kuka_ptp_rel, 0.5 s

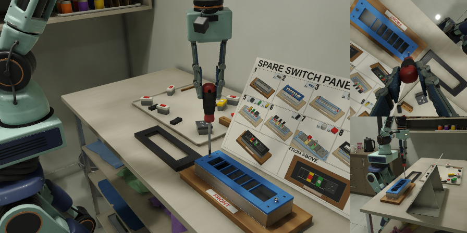R joints 21 28 -35 85 16 72 67, 395 -370 263, 0 1 -100, -82 57 0, 31. Torso joints 379. Base. Camera -70 -933 545, 49 76 -44, 82 -56 -6

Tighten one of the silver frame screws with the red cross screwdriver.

PTP_REL {A1 8.13, A2 -1.43, A3 12.42, A4 -1.01, A5 -6.23, A6 -0.71, A7 -57.12}
GRIP(21.5)
